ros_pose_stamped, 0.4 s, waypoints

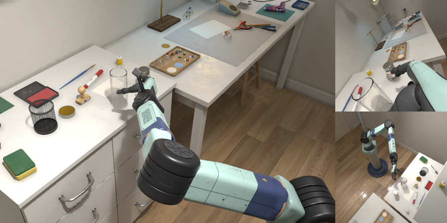R 619 370 935, 71 56 -42, 62 -79 0, 96, tips 15 -12 123, 23 104 125, 7 106 126, -10 41 66, -21 39 60. Camera -394 440 1662, 75 -15 -64, -16 -99 5
pose: {position: {x: 0.6187, y: 0.3702, z: 0.9347}, orientation: {x: -0.797, y: -0.275, z: -0.508, w: 0.177}}
gripper: {position: 0.0960}
thumb: {thumb_x: 0.0148, thumb_y: -0.0119, thumb_z: 0.1231}
index: {index_x: 0.0233, index_y: 0.1039, index_z: 0.1249}
middle: {middle_x: 0.0067, middle_y: 0.1061, middle_z: 0.1256}
ring: {ring_x: -0.0100, ring_y: 0.0405, ring_z: 0.0658}
little: {little_x: -0.0211, little_y: 0.0388, little_z: 0.0597}

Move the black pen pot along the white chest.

pose: {position: {x: 0.5190, y: 0.4810, z: 0.9457}, orientation: {x: -0.779, y: -0.336, z: -0.487, w: 0.208}}
gripper: {position: 0.0958}
thumb: {thumb_x: 0.0148, thumb_y: -0.0119, thumb_z: 0.1232}
index: {index_x: 0.0234, index_y: 0.1058, index_z: 0.1247}
middle: {middle_x: 0.0066, middle_y: 0.1063, middle_z: 0.1256}
ring: {ring_x: -0.0100, ring_y: 0.0406, ring_z: 0.0659}
little: {little_x: -0.0209, little_y: 0.0387, little_z: 0.0597}
